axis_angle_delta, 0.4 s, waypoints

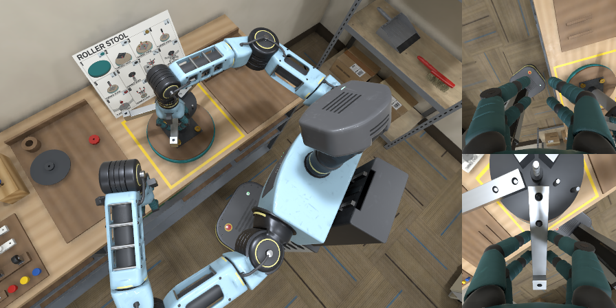R 487 20 1077, 0 -1 -100, -83 -56 0, 17, tips 19 -17 130, 19 17 131, -19 17 131, -19 -17 131. L 397 270 1126, 0 -1 -100, 80 -60 1, 26, tips 18 21 131, 19 -21 131, -19 -21 131, -19 21 131. Base. Camera 177 303 1861, 11 -34 -93, -86 -51 9

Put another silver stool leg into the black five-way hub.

right position: 0.2 0.1 -0.5; gripper: 0.3; thumb: 0.0 1.9 -0.9; index: 0.0 -3.1 -1.7; middle: 0.0 -3.0 -1.7; ring: 0.0 3.0 -1.7
left position: 0.0 0.0 0.0; rotation: 0.97 0.22 -0.12 0.1; gripper: 2.6; index: 0.0 0.0 0.0; middle: 0.0 0.0 -0.1; ring: 0.0 0.0 0.0
base: 0.0 0.0 0.0
